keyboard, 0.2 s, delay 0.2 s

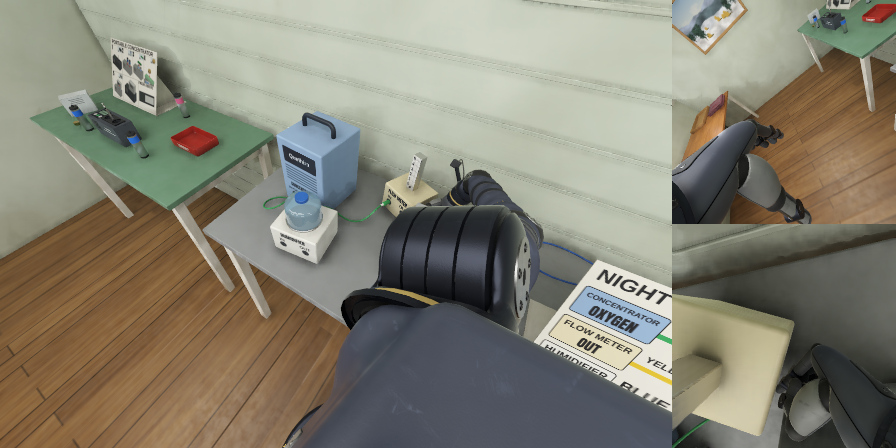R 270 684 606, -88 47 -4, 45 86 21, 0, tips 21 44 80, 17 51 125, 6 44 74, -10 40 66, -22 39 59. L -438 270 -60, 0 100 0, 85 0 -53, 96, tips 15 12 123, 21 -106 124, 4 -106 125, -13 -107 122, -28 -104 102. Base. Head -58 50. Camera 737, 0 76 64, 100 0 0

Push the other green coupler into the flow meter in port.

R> d7 r33 s3 index 1 -6 -2
